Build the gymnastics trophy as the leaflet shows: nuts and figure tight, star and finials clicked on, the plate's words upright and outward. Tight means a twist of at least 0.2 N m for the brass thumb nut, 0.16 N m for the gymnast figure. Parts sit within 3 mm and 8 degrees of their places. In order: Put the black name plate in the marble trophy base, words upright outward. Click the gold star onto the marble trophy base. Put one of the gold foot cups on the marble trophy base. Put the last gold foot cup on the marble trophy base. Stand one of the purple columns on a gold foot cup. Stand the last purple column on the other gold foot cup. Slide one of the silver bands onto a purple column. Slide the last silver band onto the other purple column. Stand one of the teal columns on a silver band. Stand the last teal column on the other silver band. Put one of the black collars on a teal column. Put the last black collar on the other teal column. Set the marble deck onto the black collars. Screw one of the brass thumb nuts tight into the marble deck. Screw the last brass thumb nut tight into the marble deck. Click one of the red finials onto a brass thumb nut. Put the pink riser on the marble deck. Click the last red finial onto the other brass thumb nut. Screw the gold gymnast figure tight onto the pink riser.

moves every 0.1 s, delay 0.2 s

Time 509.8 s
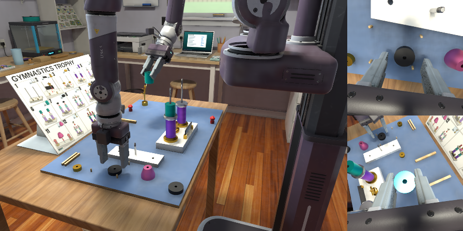C524 R475565487461571441416499555034e518458513 L454613411500600500594500466060e467487409

R535483493500489499500
R531490490499493499500
R527496488
R524500487
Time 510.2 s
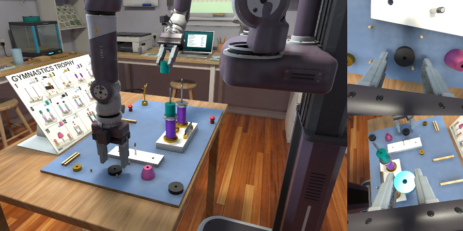C524 R489556486473571435408499538034e526449513 L454613411500600500594500466060e467487409

R522501487
R520500488
R515501491
R510502494
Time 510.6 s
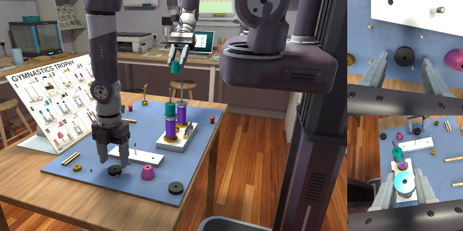C524 R501555480476571434406500534034e529447511 L454613411500600500594500466060e467487409

R505503497
R502504499
R501505500
R501505500
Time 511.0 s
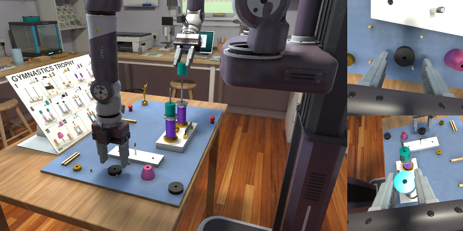C524 R505556477476571433406500534034e529447511 L454613411500600500594500466060e467487409

R501503500
R501502500
R501501500
hold
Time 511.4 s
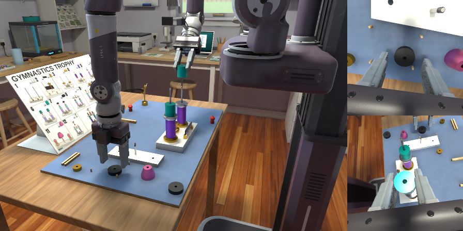C524 R505558477476571433406500534034e528449512 L454613411500600500594500466060e467487409

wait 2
R501500499
R501501499
R501502499
R501502500
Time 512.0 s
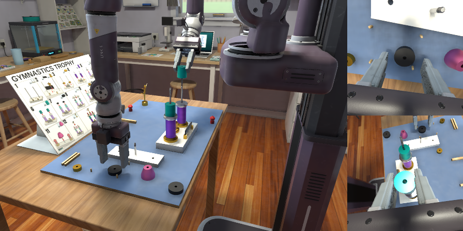C524 R505559477476571433406500534034e527449512 L454613411500600500594500466060e467487409

R501503500
R502503500
R502503500
R501503500
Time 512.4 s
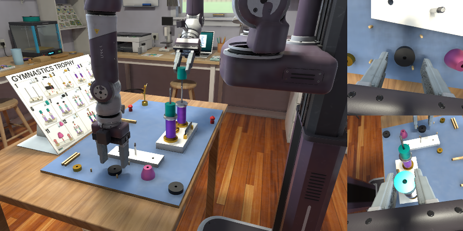C524 R505560477476571433406500534034e527450512 L454613411500600500594500466060e467487409

R501503499
R501502499
R501501500
hold
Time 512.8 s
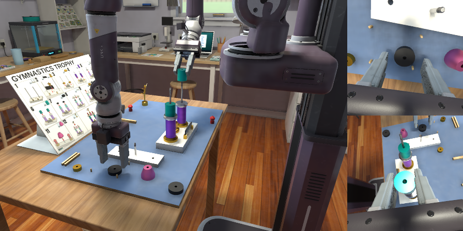C524 R505561477476571433406500534034e526452512 L454613411500600500594500466060e467487409

hold
hold
R500500500
hold
R501502500
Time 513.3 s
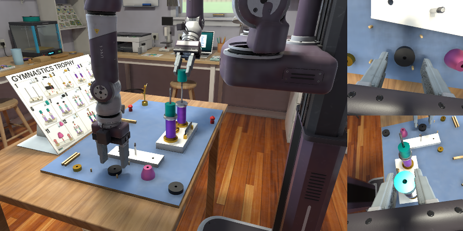C524 R505562477476571433406500534034e525452513 L454613411500600500594500466060e467487409

R502506500
R502511499
R502514499
R502517500
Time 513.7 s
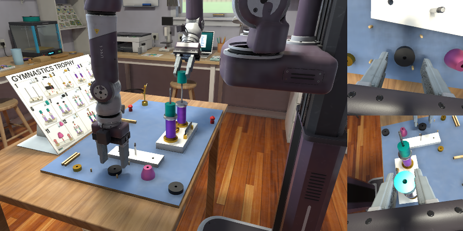C524 R505563477476571433406500534034e525454513 L454613411500600500594500466060e467487409

R502519501
R501520500
R501520500501500500500
R501519500
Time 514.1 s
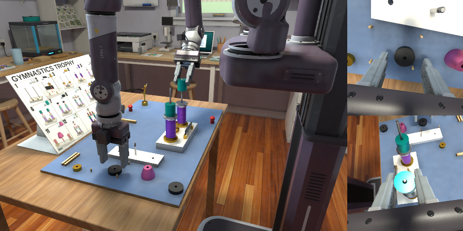C524 R505572477476570433406500534034e521461515 L454613411500600500594500466060e467487409

R501518500
R501514500
R501510500
R501507500
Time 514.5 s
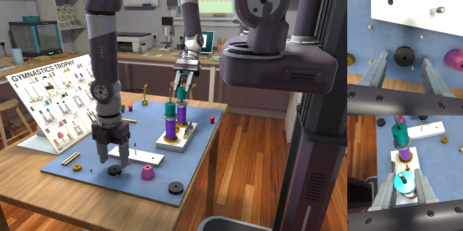C524 R505579477476571434406500534034e518469517 L454613411500600500594500466060e467487409

R501505500
hold
R500501500
hold
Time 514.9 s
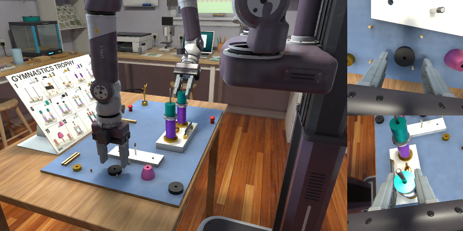C524 R505583477476571434406500534034e516473517 L454613411500600500594500466060e467487409

R501500500
hold
hold
R501499500500500500514
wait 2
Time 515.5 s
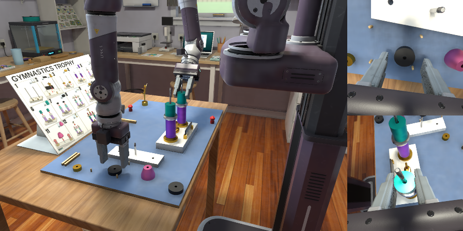C524 R505583477476571434406500534034e516473517 L454613411500600500594500466060e467487409

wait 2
R501499500
R501498501
R502496504
R503493507
R504492511
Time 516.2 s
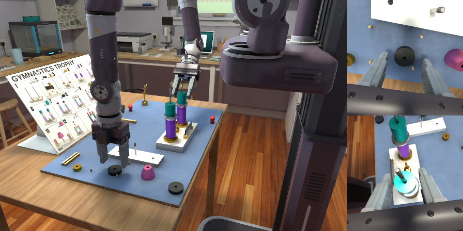C524 R505583477476571434406500534048e516473518 L454613411500600500594500466060e467487409

R504492516
R504495523
R502498528501500500494
R495500530503500499500
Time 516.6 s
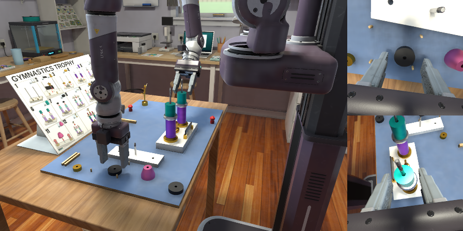C524 R506580482476571434406500534048e519470521 L454613411500600500594500466060e467487409

R486501530506500498500
R475502528511500496500
R467503526514500495500
R463505525516500494500
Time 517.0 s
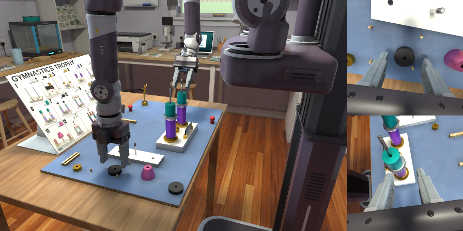C524 R504580494477574437406500534042e522468528 L454613411500600500594500466060e467487409

R462506524517500494500
R460505524517500495500
R459505524517500495500
R461505524517500495500
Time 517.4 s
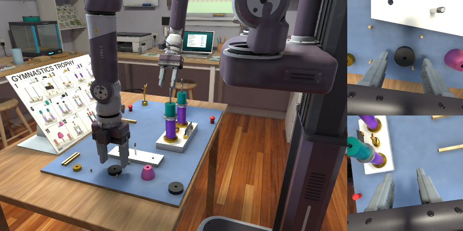C524 R489582505484587454406501534042e517466521 L454613411500600500594500466060e467487409

R462505524517500495500
R463508524515500495500
R465512523513501496500
R466516522511501497500
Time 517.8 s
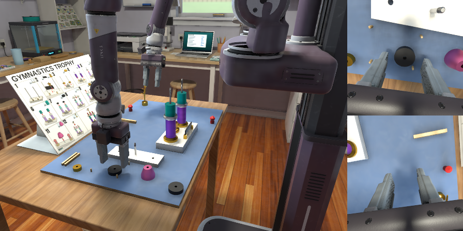C524 R472585516492597476406500534042e509469516 L454613411500600500594500466060e467487409

R467519520510500498500
R469521518509500498500
R471521516507500498500
R479519512506500499500
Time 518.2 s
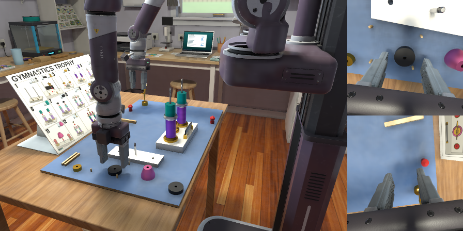C524 R459590524497599490406500534042e502482514 L454613411500600500594500466060e467487409

R488518507504500499500
R494517503
R499516501
R501513500
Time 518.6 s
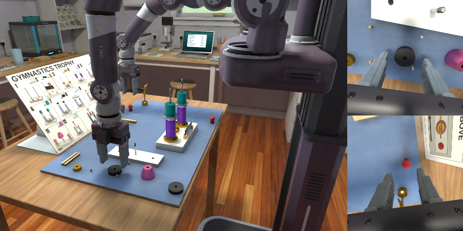C524 R447599531500600500406501535042e499499513 L453613411500600500594500466060e467487409

R502511500
R502507500
hold
R501500499
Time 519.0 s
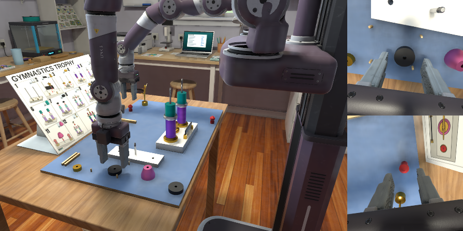C524 R447605531501600500406501534042e499506513 L454613411500600500594500466060e467487409

hold
hold
hold
hold
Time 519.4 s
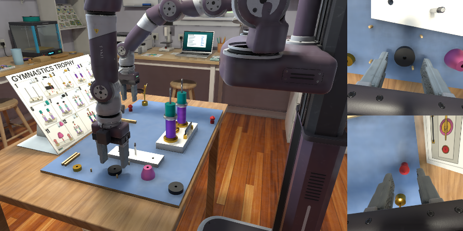C524 R447607531500600500406500534042e499507513 L454613411500600500594500466060e467487409

L501501500
L501504499
L500506499
L500508499
L500508499
L501508500
